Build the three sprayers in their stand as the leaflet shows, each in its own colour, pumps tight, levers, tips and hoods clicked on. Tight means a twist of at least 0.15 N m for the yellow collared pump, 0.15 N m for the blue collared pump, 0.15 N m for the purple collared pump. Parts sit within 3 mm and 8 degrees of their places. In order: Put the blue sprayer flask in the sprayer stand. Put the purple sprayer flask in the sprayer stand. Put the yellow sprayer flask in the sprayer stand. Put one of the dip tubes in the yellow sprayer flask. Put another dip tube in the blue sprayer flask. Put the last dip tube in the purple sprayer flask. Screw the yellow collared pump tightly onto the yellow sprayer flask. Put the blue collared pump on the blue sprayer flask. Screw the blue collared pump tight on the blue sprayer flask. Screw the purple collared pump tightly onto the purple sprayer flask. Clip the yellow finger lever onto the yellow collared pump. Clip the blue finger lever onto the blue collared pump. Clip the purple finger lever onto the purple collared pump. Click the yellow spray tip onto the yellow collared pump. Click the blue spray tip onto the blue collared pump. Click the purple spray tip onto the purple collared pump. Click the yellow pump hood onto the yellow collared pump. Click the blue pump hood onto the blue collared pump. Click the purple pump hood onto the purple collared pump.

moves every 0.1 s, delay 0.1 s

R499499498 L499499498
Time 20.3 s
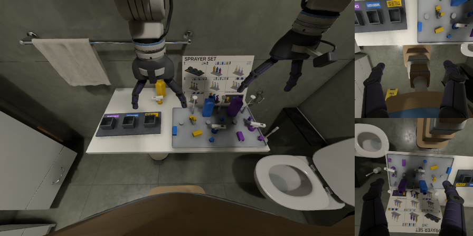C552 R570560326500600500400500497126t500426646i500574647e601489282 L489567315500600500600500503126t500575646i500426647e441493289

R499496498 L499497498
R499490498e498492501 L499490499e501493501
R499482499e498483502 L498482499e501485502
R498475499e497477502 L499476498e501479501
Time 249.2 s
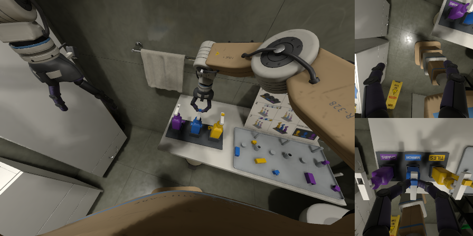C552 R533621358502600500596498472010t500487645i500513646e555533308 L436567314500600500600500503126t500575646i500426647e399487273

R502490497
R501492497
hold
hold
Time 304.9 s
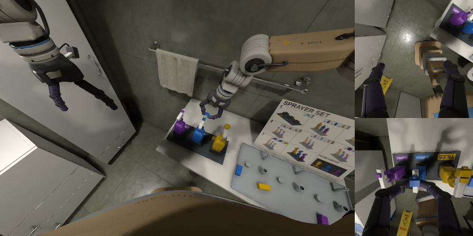C552 R538612343480597511583523449017t500484646i500518646e594524306 L436567314500600500600500503126t500575646i500426647e399487273

hold
hold
hold
R499498499
hold
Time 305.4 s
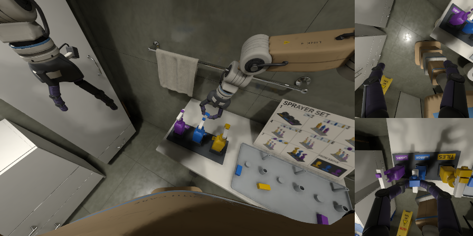C552 R538612343480597511583523449017t500484646i500518646e594524306 L436567314500600500600500503126t500575646i500426647e398487273

R499498499t500515494i500475489
hold
hold
hold
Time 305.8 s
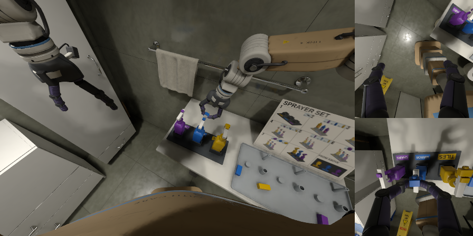C552 R538612343480597511583523449017t500484646i500518646e594524306 L436567314500600500600500503126t500575646i500426647e398487273

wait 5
R503502502
R505506504
R506507505
R505507505
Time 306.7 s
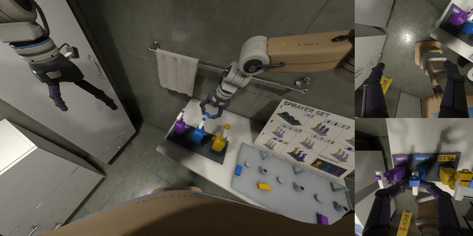C552 R539614345480597511583523449017t500484646i500518646e594525306 L436567314500600500600500503126t500575646i500426647e399487273

R503507503
R501508500
R500506498
R500504499
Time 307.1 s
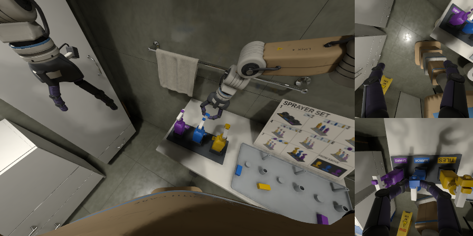C552 R540618346480597511583523449017t500484646i500518646e593527306 L436567314500600500600500503126t500575646i500426647e398487273

R499501500
R497499500
R496499500
R497499501500500499500
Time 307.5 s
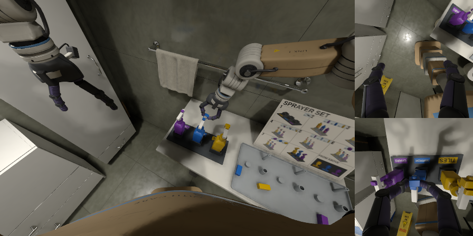C552 R539619346480597511583523449017t500484646i500518646e593528307 L436567314500600500600500503126t500575646i500426647e398487273

R497500501497500494500
R497501501494500489500
R497502500493500486500
R497502499493500486500
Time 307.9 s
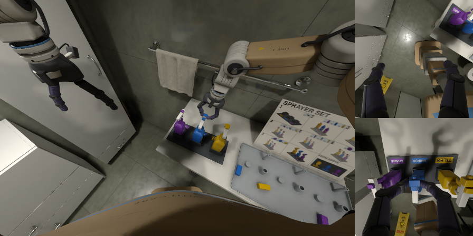C552 R538620347490599505585511448017t500484646i500518646e584528309 L436567314500600500600500503126t500575646i500426647e398487273

R498502498496500491500
R500502497499500496500
R503501497
hold
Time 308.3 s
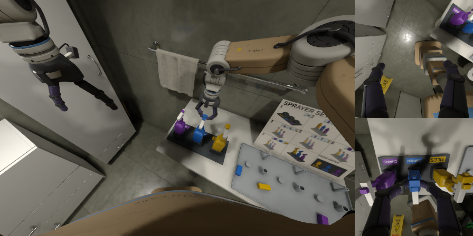C552 R538621347501600500585499448017t500484646i500518646e571528310 L436567314500600500600500503126t500575646i500426647e399487273

hold
hold
R499502497
R499505495501500500500
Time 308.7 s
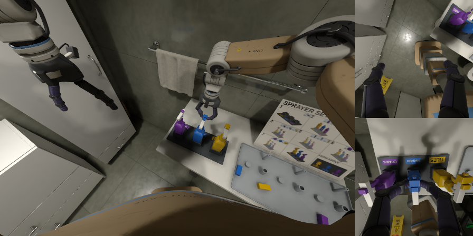C552 R538621347501600500585499448017t500484646i500518646e571528310 L436567314500600500600500503126t500575646i500426647e399487273

R500507496
R501508497
R501507497
R501505497
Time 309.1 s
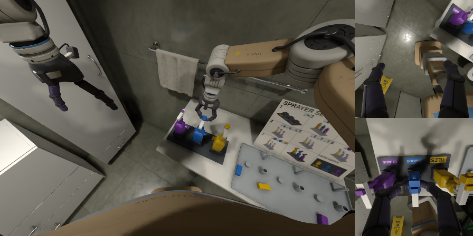C552 R538623347501600501585500447017t500484646i500517646e571530310 L436567314500600500600500503126t500575646i500426647e399487273

R501502498
R501497498
R501494498
R501491498
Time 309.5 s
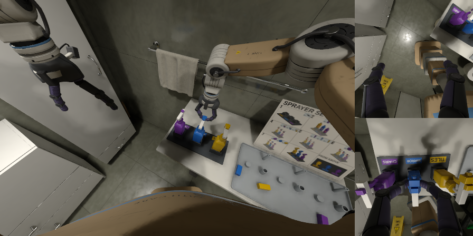C552 R538623346501600501585499448017t500484646i500518646e571529310 L436567314500600500600500503126t500575646i500426647e399487273

R501492498
hold
hold
R501498499
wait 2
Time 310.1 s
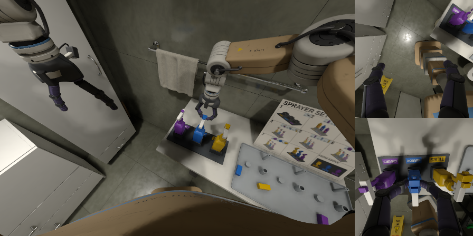C552 R538621346501600500585499448017t500484646i500518646e572528310 L436567314500600500600500503126t500575646i500426647e399487273

R501501498t500519492i500472487
R501503498t500521491i500470485
R501504499t500521490i500469484
R501504499t500516493i500476489
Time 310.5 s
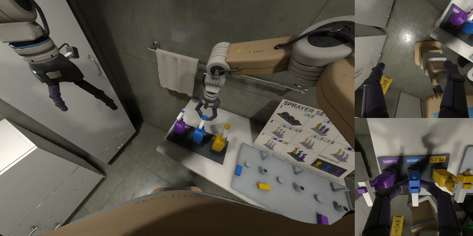C552 R538622346501600500585499448017t500484646i500518646e572528310 L436567314500600500600500503126t500575646i500426647e399487273

Rt500505498i500491497
Rt500499500i500501500
Rt500497500i500503500
Rt500495500i500505500
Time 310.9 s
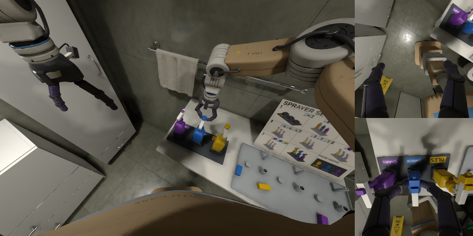C552 R538623346501600501585499448020t500483646i500519646e571529310 L436567314500600500600500503126t500575646i500426647e399487273

Rt500493500i500505500
hold
Rt500498500i500501500
R501497498
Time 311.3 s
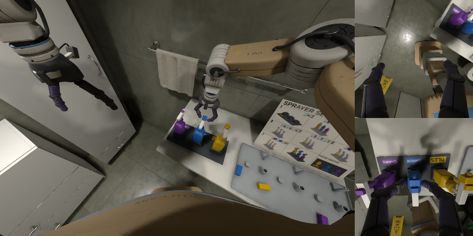C552 R538623346501600500585499448032t500476646i500524646e571529310 L436567314500600500600500503126t500575646i500426647e399487273

R501487498
R503477498500501500500
R511475496500504500500
R522479492500508500500t500499500i500501500
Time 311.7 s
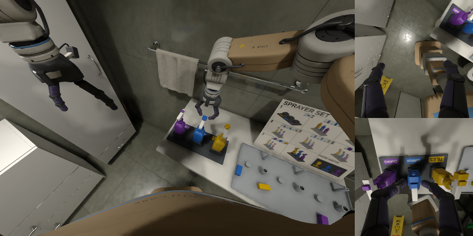C552 R538617346501600501585499447031t500476646i500524646e572526309 L436567314500600500600500503126t500575646i500426647e399487273

R538487488500514500500
R551495485500519501500
R559501483499522501500
R562505482499524500500
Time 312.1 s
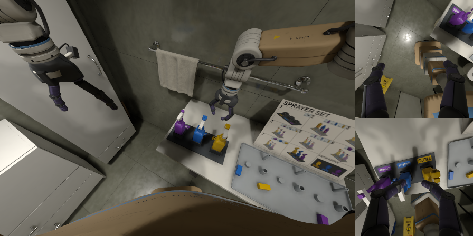C552 R555613341501600501570500429033t500475646i500525646e588522307 L436567314500600500600500503126t500575646i500426647e399487273

R559514483499523500500e544508483
R557523483500522500500
R554529484500521500500
R553531484500521500500
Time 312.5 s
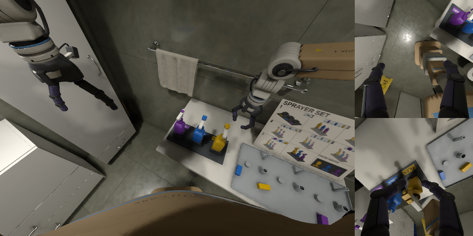C552 R580621334500600501543501410033t500475646i500525646e610526299 L436567314500600500600500503126t500575646i500426647e398487273

R553531484500521500500
R553531484500521499500
R553532484500521499500
R552532485500520500500
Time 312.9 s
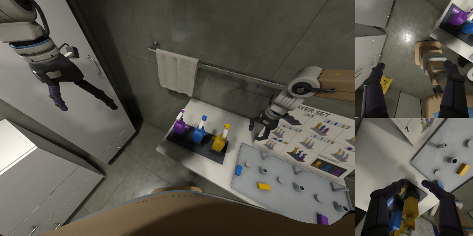C552 R602635328500600500513500401033t500475646i500525646e623535289 L435567314500600500600500503126t500575646i500426647e398487273

R550529485501519500500
R543525487501517500500
R532518490501513500500
R522512493500509499500
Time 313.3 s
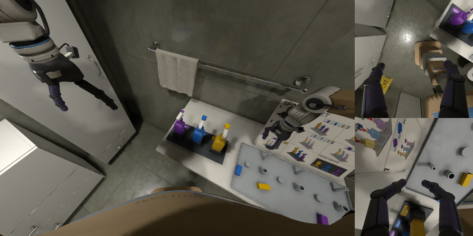C552 R622647323499600500487499401033t500475646i500525646e630542281 L435567314500600500600500503126t500575646i500426647e398487273

R511505496
hold
R499498499501500500500
hold
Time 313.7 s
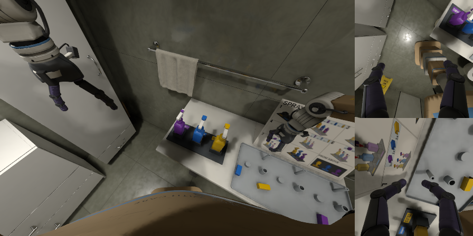C552 R627650321500600499481500402033t500475646i500525646e631545279 L435567314500600500600500503126t500575646i500426647e398487273

hold
hold
hold
R498498500
R497498500
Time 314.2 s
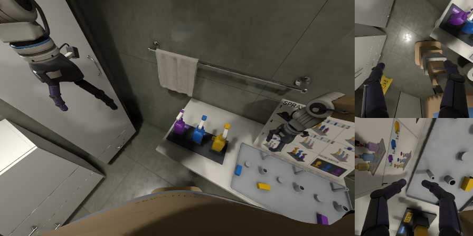C552 R627650321500600500481500402033t500475646i500525646e632545279 L435567314500600500600500503126t500575646i500426647e398487273

hold
hold
hold
B500500497
B500500487
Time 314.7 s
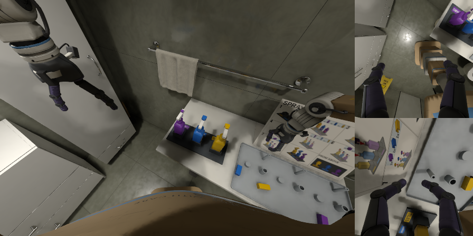C552 R626650322500600500481500402033t500475646i500525646e631545279 L435567314500600500600500503126t500575646i500426647e398487273

B500500473
B499500458
B499499446
B499499436
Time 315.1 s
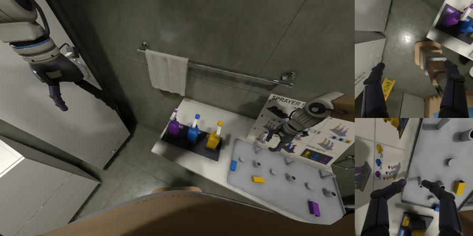C552 R627650322500600500481500402033t500475646i500525646e631545282 L436567314500600500600500503126t500575646i500426647e397487271

B499499429
B499500426
B499500427
B499499429
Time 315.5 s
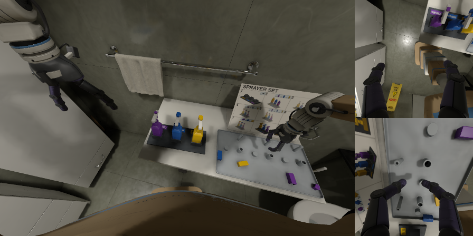C552 R626650322500600500481500402033t500475646i500525646e630545283 L435567314500600500600500503126t500575646i500426647e397487270

B499499437
B499500446
B500500458
B500500472
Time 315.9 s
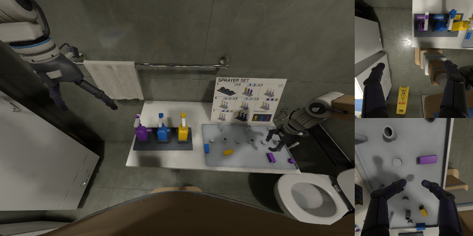C552 R626650322500600500481500402033t500475646i500525646e630545281 L435567314500600500600500503126t500575646i500426647e397487272

B500500487
hold
hold
R510502496500504500500 B500500500
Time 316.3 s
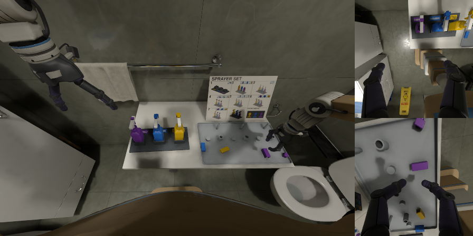C552 R626650322500600500481500402033t500475646i500525646e631545279 L435567314500600500600500503126t500575646i500426647e398488273

R523506492500508500500
R537510488500513500500
R546512485500517500500
R549513485500518500500
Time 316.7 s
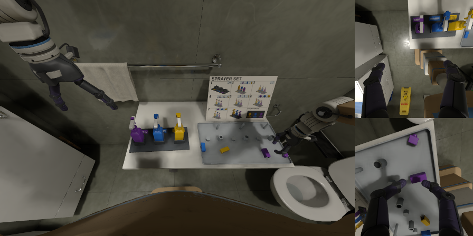C552 R638654318500600500467500406033t500475646i500525646e633547277 L436567314500600500600500503126t500575646i500426647e398487273

R547513485501518499500
R537510488501514499500
R525505492500509499500
R512502495500505499500
